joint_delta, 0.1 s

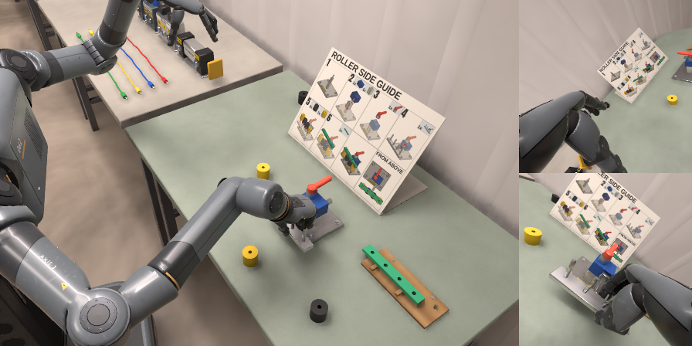R joints 41 61 -41 101 58 -58 28, 661 -235 84, 1 5 -100, 95 30 2, 21, tips 17 27 123, 25 65 124, 6 64 124, -14 43 56. L joints 46 52 -3 121 56 -115 39, 544 270 338, 0 0 -100, -100 0 0, 96, tips 17 13 122, 29 -106 123, 6 -107 125, -18 -107 121. Torso joints 608. Base. Camera 393 -832 892, 21 69 -70, 95 -30 0

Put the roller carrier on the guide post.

R513486495481499500495485t505536485i498481493m500482492r500500500 L499500500498500501499500 B500500499
